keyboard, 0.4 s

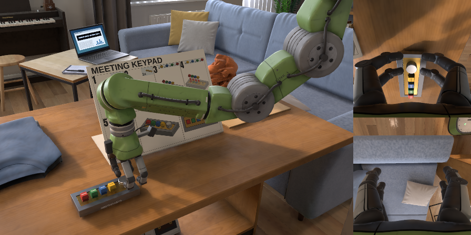R 937 366 1471, 0 100 0, -85 0 -53, 126, tips 18 -74 147, 18 74 147, -18 74 147, -18 -74 147. L -121 541 691, 4 100 2, 53 -1 -85, 34, tips 18 25 131, 18 -25 131, -18 -25 130, -18 25 131. Base. Camera 574, 0 46 89, 100 -1 0

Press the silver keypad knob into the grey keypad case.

L> r19 s1
